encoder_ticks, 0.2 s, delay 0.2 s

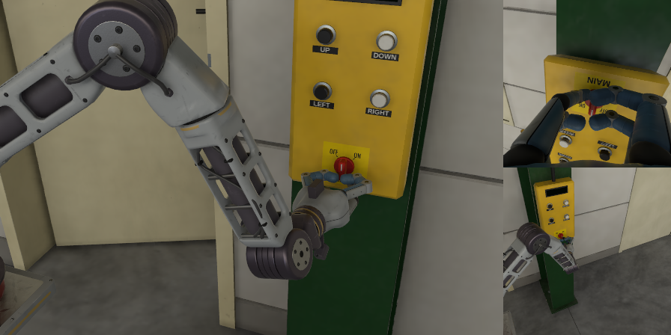R joints 75 49 107 115 79 102, 654 -571 195, 98 -21 0, 21 96 -17, 0, tips 1 0 147, 18 11 108, -18 11 108, -18 -11 108. Torso joints 445. Camera -229 -704 726, 82 29 -50, 34 -94 0
2896,2606,3261,3360,2944,3209,0,1,0,147,18,11,108,-18,11,108,-18,-11,108,445

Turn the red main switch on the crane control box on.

2895,2608,3268,3363,2948,3201,0,1,1,146,18,12,109,-18,11,109,-18,-11,108,445
